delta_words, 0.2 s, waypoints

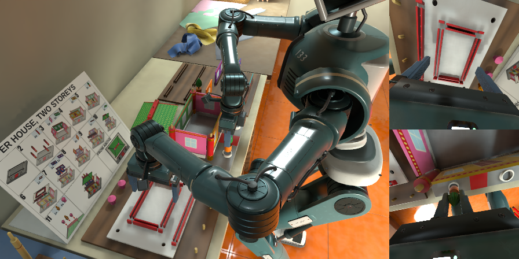R 108 673 726, 0 100 0, 30 0 95, 25. L -110 677 521, 0 100 0, -95 0 31, 110. Base. Camera 749, 0 65 76, 100 0 0

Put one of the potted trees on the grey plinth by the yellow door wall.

R right 1 down 2 away 1 tipnear 3 tipleft 1 close 25
